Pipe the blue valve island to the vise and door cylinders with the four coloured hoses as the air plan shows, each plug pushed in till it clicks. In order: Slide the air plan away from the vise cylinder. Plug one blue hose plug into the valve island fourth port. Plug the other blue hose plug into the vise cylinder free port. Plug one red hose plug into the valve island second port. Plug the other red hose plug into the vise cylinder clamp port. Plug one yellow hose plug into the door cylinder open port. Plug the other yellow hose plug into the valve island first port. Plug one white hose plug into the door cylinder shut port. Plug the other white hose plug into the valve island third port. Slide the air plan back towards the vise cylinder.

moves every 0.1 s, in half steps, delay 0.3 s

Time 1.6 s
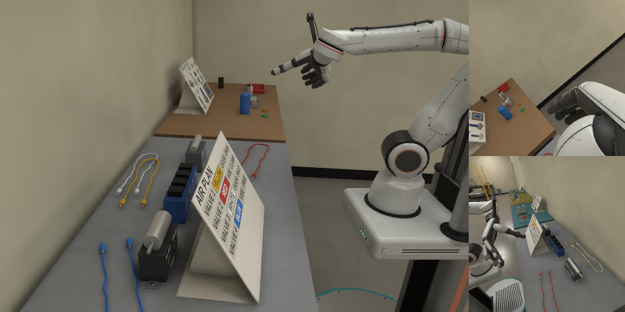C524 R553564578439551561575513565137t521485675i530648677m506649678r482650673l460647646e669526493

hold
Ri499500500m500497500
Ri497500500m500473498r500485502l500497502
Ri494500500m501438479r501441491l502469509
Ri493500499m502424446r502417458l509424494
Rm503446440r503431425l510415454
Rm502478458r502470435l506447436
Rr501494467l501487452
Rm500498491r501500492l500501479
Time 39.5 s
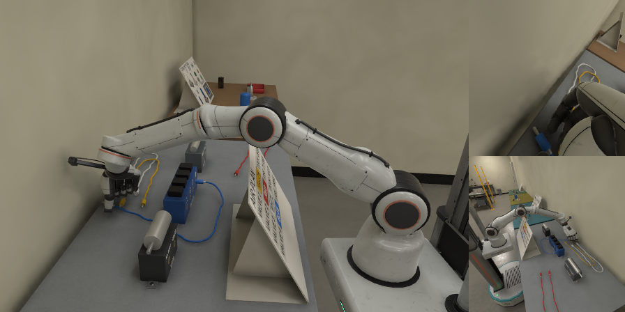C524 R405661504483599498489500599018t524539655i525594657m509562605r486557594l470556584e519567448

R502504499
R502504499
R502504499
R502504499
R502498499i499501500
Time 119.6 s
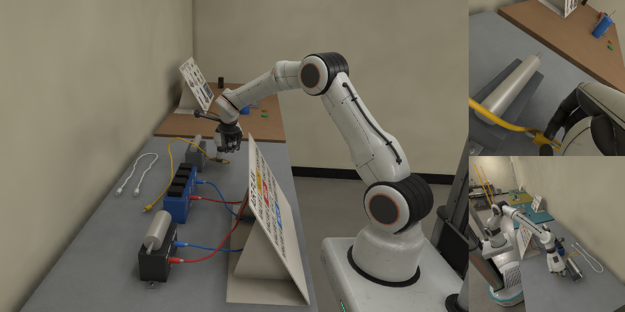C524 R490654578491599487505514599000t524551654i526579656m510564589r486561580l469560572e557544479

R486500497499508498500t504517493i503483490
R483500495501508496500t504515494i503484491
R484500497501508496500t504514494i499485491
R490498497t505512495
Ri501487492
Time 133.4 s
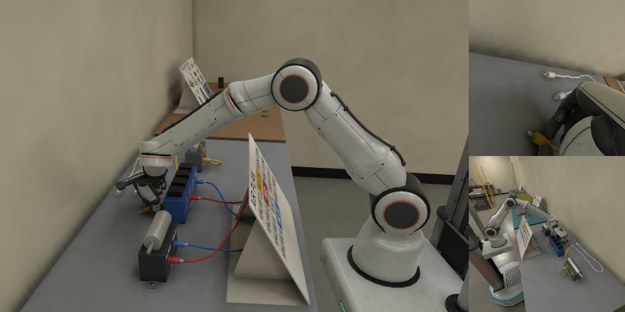C524 R438663501516598511443500582000t525551653i526579655m509562597r486557587l470557578e536544446

R503466509501502502500
R503442525503506503500m500501497r499501497l500501497
R503432550506510504500
R505432571509514507500m500502498r499502498
R511432583510518509500
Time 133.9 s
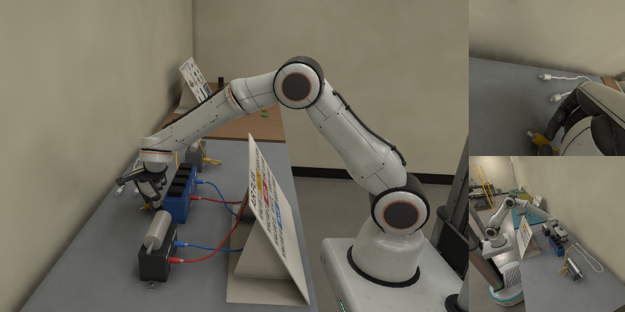C524 R439658503515598511444499583000t525551653i526579656m509562591r486558582l469559574e537543446

R516434586510518509500
R525438587511516507500
R534442588513518506500
R544450586512518504500
R554458583512518504500
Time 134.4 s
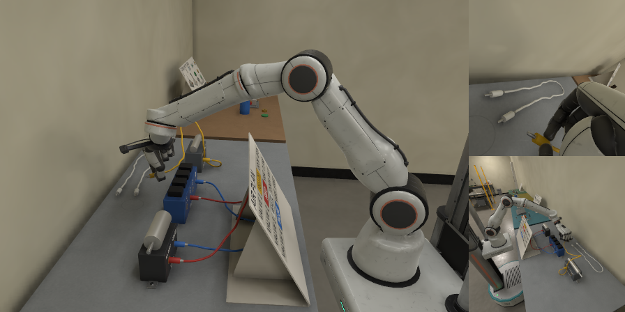C524 R441640524510598517457489590000t525551653i526579656m509564589r486560580l469559572e541540450

R564464581512520504500
R576472568511522502500
R589482544512524498500
R591488509511524496500
R586498462508522497500
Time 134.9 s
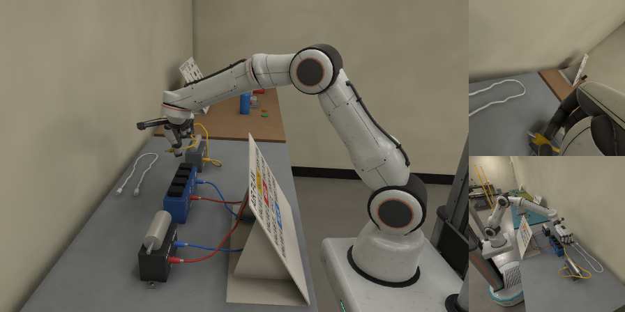C524 R458628549510596525476478595000t525551653i526579656m509564589r486560580l469559572e549536455

R572506424505520496500
R559512406505518496500
R548518397503516497500
R540524394501514496500
R532530395501510496500
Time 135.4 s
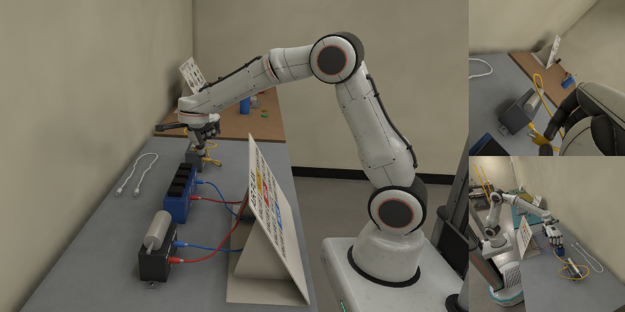C524 R479628538516594529494471596000t525551653i526579656m509564589r486560580l469559572e558528448

R525538393501510496500
R515544395501508497500
R505550396501506497500
R502554401501506497500
R498554413502506499500
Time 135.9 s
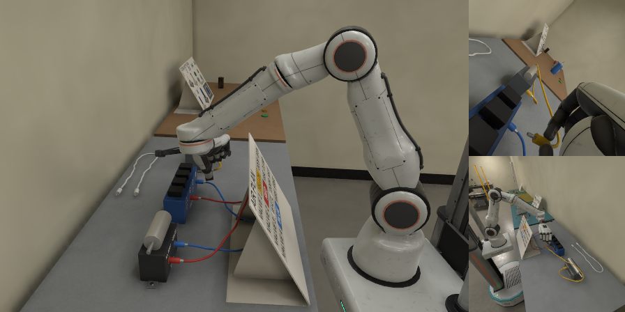C524 R486635513520593531503468595000t524551653i526579656m509564589r486560580l469559572e560526440

R496552436
R497552463
R501542485
R501520497
hold
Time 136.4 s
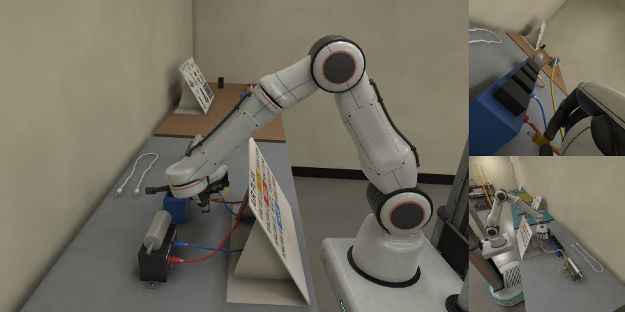C524 R485651491521592533506465593000t525551654i526579656m509564589r486560580l469559572e549531432

hold
hold
hold
hold
R494498502500502500500t503520490i504480488r500501499
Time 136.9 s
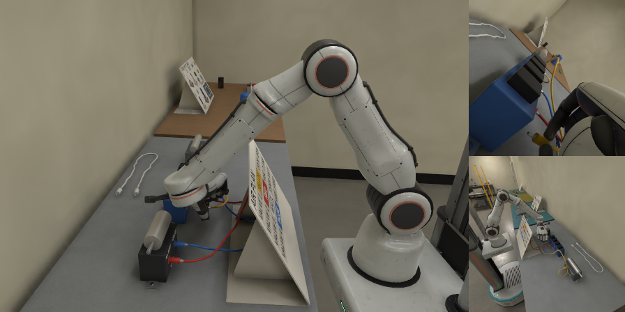C524 R485654490521592532506466594000t525551654i526579656m509564589r486560580l469559572e548532432

R486496503500504500500t503516492i504483490
R484494504500504500500t503514493i503485491
R485494506500504500500t502512494i503487492
Rt502511495i503488493
R498498501i502489494
Rt501510496
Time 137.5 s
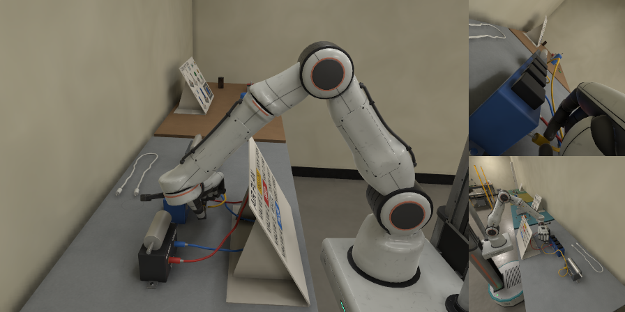C524 R482653491522592531508466594000t525551654i526579656m509564589r486561579l469559572e545534433

Ri501490494
Rt501509496
hold
hold
R499498503i502491495
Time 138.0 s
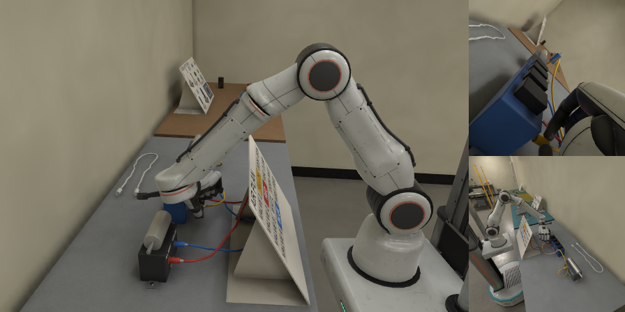C524 R481653491522592531509466594000t525551654i526579656m509564589r486561579l469559572e545534433

R497500503
R494500502
R494498500
R494496500
R496498499
R496498499
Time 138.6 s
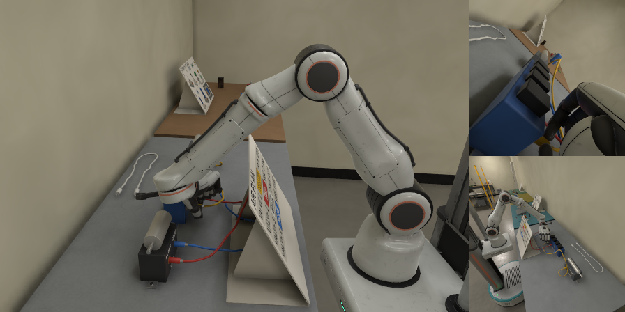C524 R480653492523592531509466594000t525551654i526579656m509564589r486561579l469559572e544535433

hold
hold
R504498499
R510498498
R510498498
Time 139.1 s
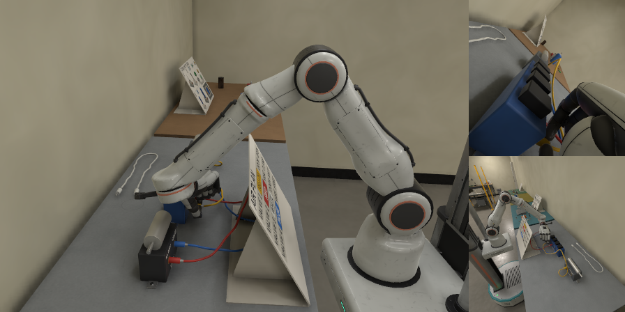C524 R480653492523592531509466594000t524551654i526579656m509564589r486561579l469559572e543535433

hold
R503498501
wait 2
Rt502508497
R504496499
R506492493t503510496i502489494
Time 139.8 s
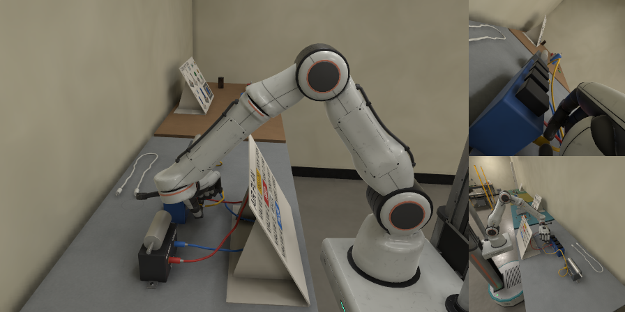C524 R481653492522592531509466594000t525551654i526579656m509564589r486561579l469559572e544535433

R506490493
hold
R504498501
hold
hold
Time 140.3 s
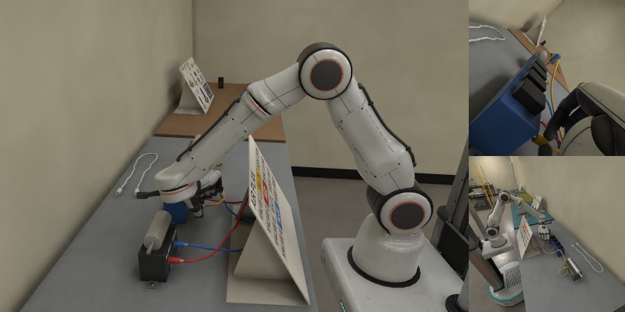C524 R481652491522592531509466594000t526551654i527579656m509564589r486561579l469559572e545534433

hold
R497500497
R492500496
R492500496
R494498500
R494498500
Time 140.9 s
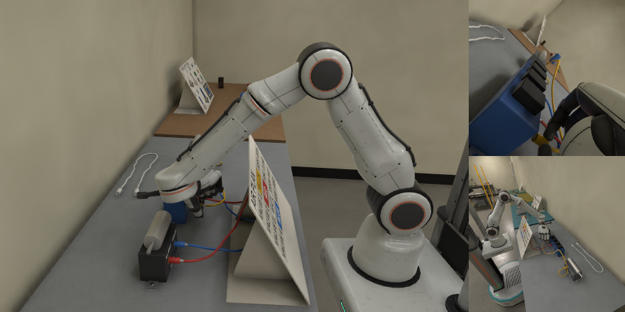C524 R481652490522592531509466594000t526551654i527579656m509564589r486561579l469559572e545534433

R494498500
R494498500
hold
hold
R500496500
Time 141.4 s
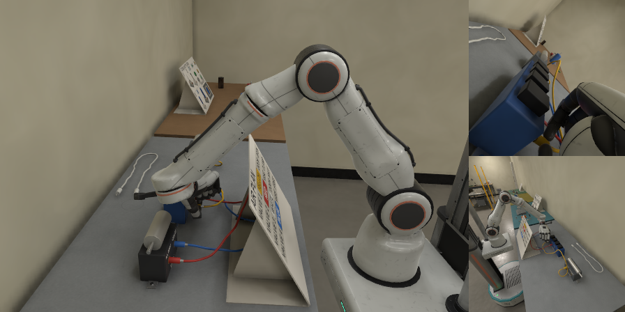C524 R480652490523592531509466594000t525551654i526579656m509564589r486561579l469559572e544535433

R504496499
hold
hold
R503498501
hold
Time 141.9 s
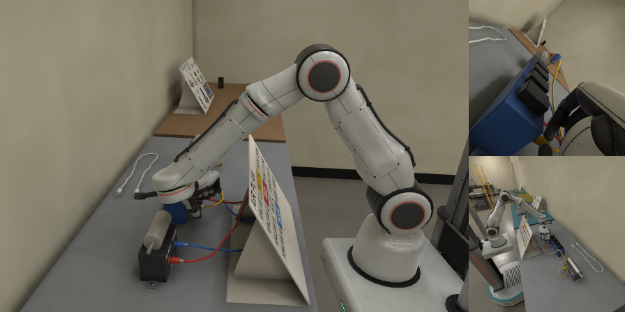C524 R480652490522592531509466594000t525551654i526579656m509564589r486561579l469559572e544535432

hold
hold
R509504507
R516510513
hold
R505500502
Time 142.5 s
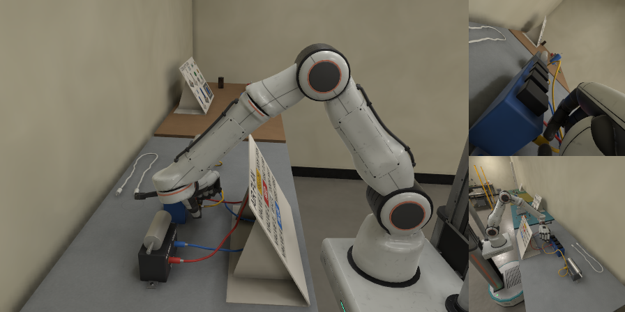C524 R480652490522592531509466594000t526551654i527579656m509564589r486561579l469559572e544534432

hold
hold
R497498499
R493496498
R491496499
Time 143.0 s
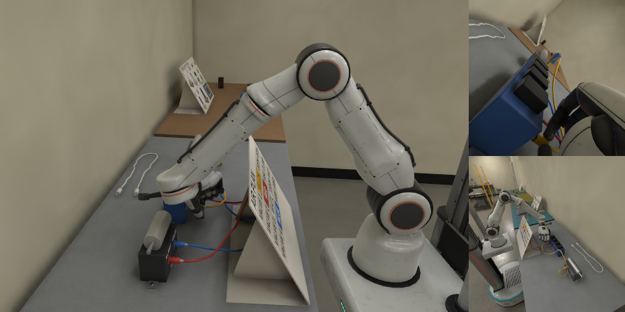C524 R482654492522592531509466594000t526551654i527579656m509564589r486561579l469559572e545534433

R494498500
R494498500
R496498499
hold
hold
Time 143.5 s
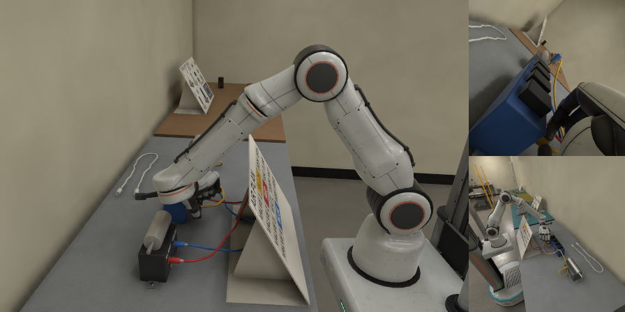C524 R480653492523592531509466594000t526551654i527579656m509564589r486561579l469559572e544535433

R499496498t501513494i502486492r500501500
R498496494t502521490i504480487m500500501r500500501
R498496494t503524488i505477485
R498496494i505476485r499500500
R492496496t503524487
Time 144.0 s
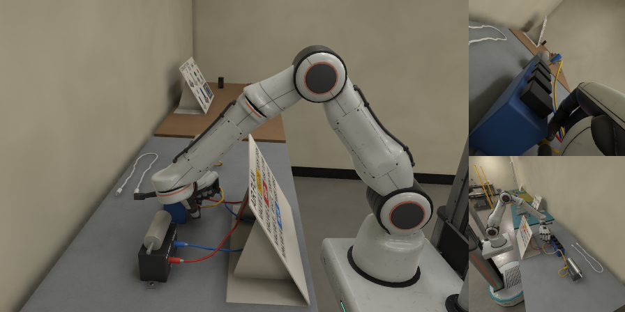C524 R479653491523592531509466594000t526551654i526579656m509564589r486561579l469559572e543535433

R489496498i505475484m500500499
Rr500501499
hold
hold
R492498496
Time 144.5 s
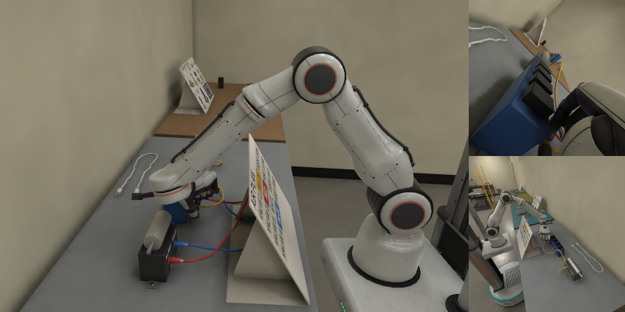C524 R478653491523592531509466594000t526552655i526579657m509564589r485561580l469559572e543536433

R486498497
R480496497
R478494497
R478498497t503524486
R480502499
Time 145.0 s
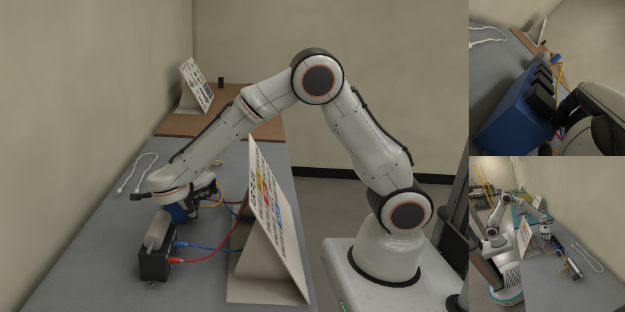C524 R477653490523592531510466594000t525552655i526580658m509564589r486561579l469559572e542537433

R487500498
R489496498
hold
hold
R497498499
R506498500
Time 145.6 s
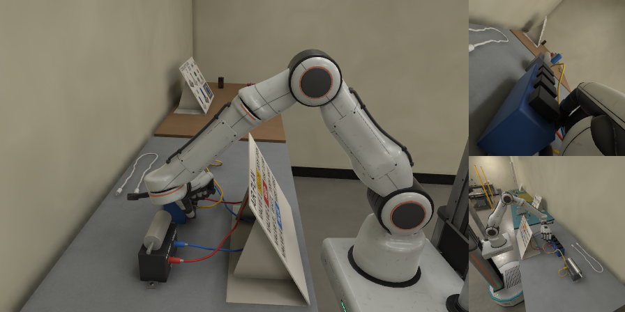C524 R475653490523592531510466594000t524552655i526580658m509564589r486561579l469559572e541538433

R508500499
Rt502518490i504480488
R504500499t500506497i501493497
Rt499500500i501500500
Rt499499500i500502500
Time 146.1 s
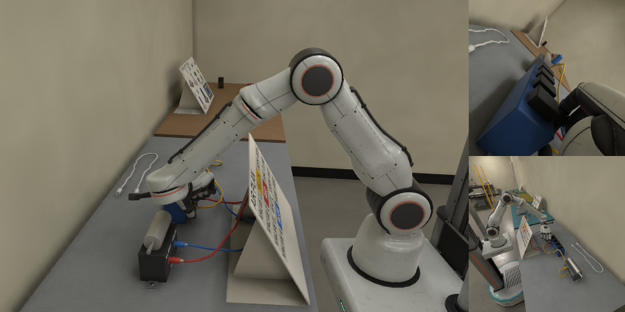C524 R476653490522592531509466594000t526552655i526580658m509564589r486561579l469559572e541537433

Rt499498500i500502500
Rt500497500i500502500
Rt500494500i499506500m500499503r500499502l500499502
Rt500490500i499512499m500499508
Rt500493499i499510498m500497510r500497508l501497507
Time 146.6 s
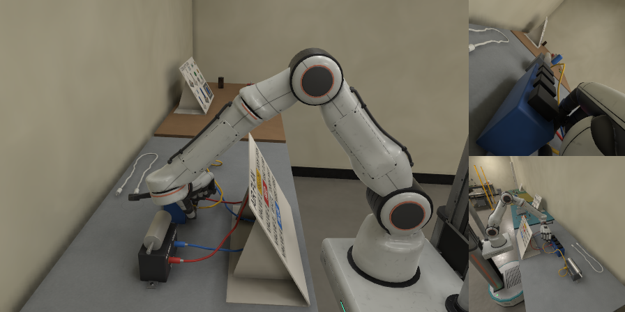C524 R476653490522592531509466594002t525550655i526582658m509564589r486561579l469559572e541537433

Ri499504499m500499510r500498505l501499505
Ri500499500m500500508r500496506l502497505
R503482501t499496500i499502500r500498505l501498504
R503456503498500501500t499495501i499504500m500500503r500498504
R505436509490496502500r500500503l501500502
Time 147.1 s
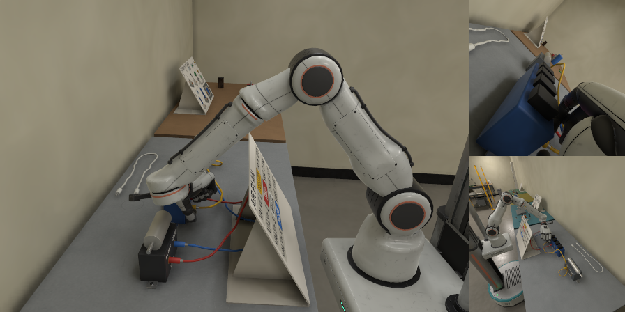C524 R476654490522592531509466594015t525541654i524593657m509561601r486558586l469556579e541537433

R508430516479490501500r500501502l501501502
R503430525474484503500t500499500r500501502
R494436530470482507500r500501502l500501502
R482444532471480508500
R469456533473480512500
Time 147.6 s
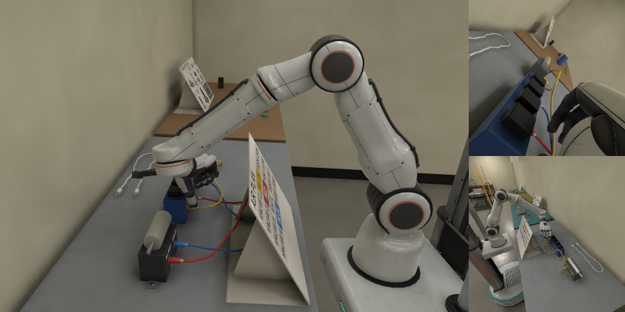C524 R477640492520595523504476597022t524536655i524597657m509561605r486556592l470555583e551530434

R457470535473478514500
R449480536476478515500
R444490538478478516500
R437498538479476518500
R435506537480476520500
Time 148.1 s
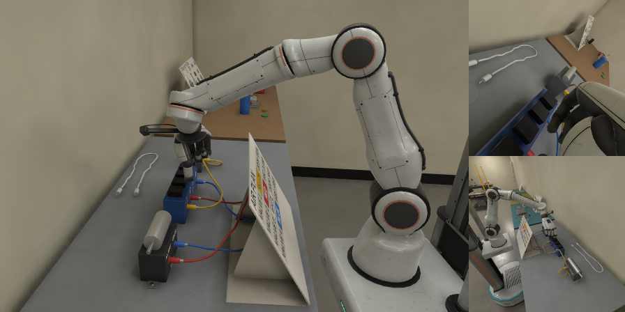C524 R468629500509600499485502599022t524536655i524597657m509561605r486557594l470556585e563524439

R435512537481478524500
R435516537484480525500
R436518534486482524500
R437522532488482526500
R440524528491484527500
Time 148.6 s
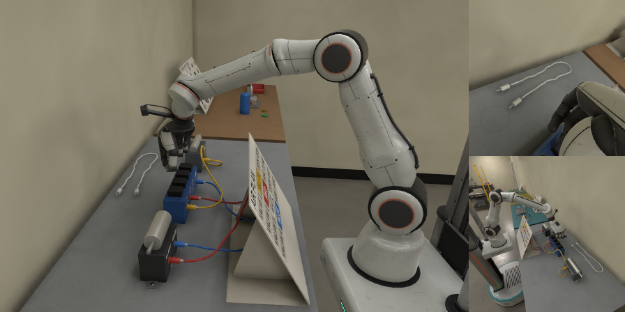C524 R449630509495598480462516591022t524536655i524597657m509561605r486557594l470556585e558529448

R441528526494488525500
R443532525496490523500
R444536523496490523500
R446540520496492523500
R447544517497494522500
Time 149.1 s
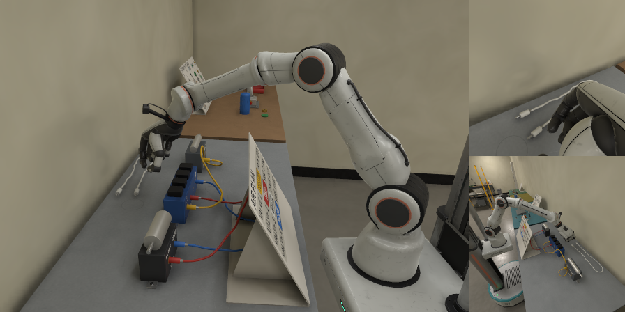C524 R431636518479593470444514582022t524536655i524597657m509561605r486557594l470556585e549537459

R448546515499496522500
R452548513499496520500
R457546510500498517500
R464544507500500513500
R475542501
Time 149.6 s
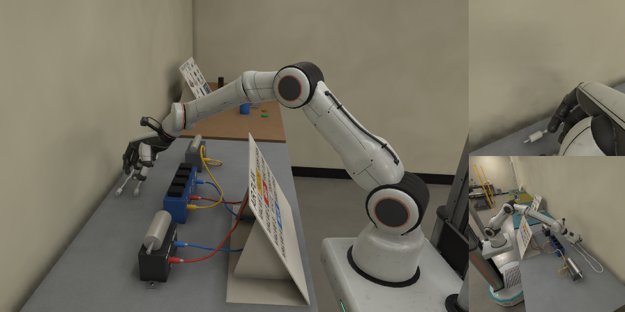C524 R415646524466588466436505577022t524536655i524597657m509561605r486557594l470556585e541549468

R484534497499502504500
R492518495
hold
hold
hold
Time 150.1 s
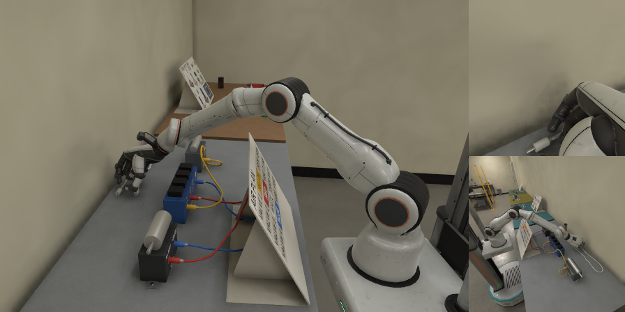C524 R407657526460585466435500576022t524536655i524597657m509561605r486557594l470556585e534560472

hold
hold
R502498495
hold
hold
hold
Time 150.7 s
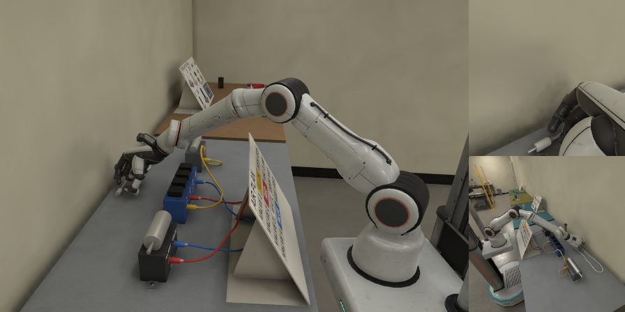C524 R407657525460585466436500576022t524536655i524597657m509561605r486557594l470556585e534560472

R500498500
R496502499
R496506499
R496508499
R496506499
R493506498
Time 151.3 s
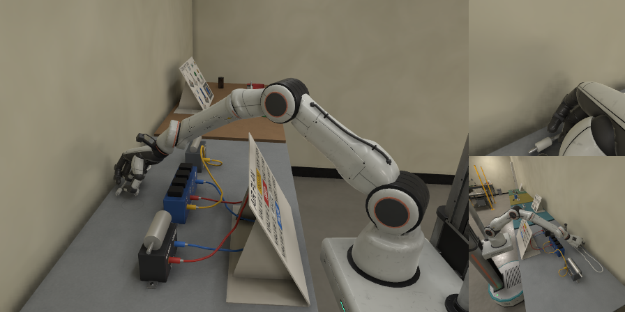C524 R406657525460585466436500577022t524536655i524597657m509561605r486557594l470556585e534561472

R495506498
R496508499
R496506499
R497506499
R499504498
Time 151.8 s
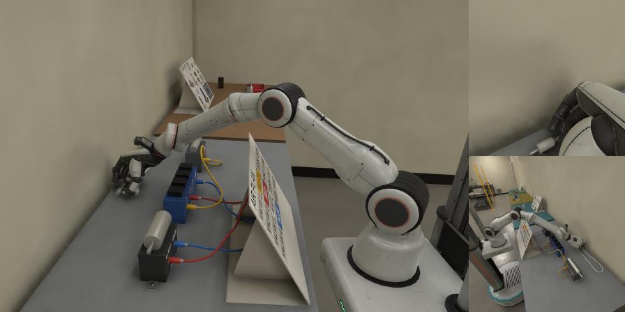C524 R404660525460585466435500576022t524536655i524597657m509561605r486557594l470556585e532564472

R502504499
R502504499
R502504499
R503504497i500501500
R502498499
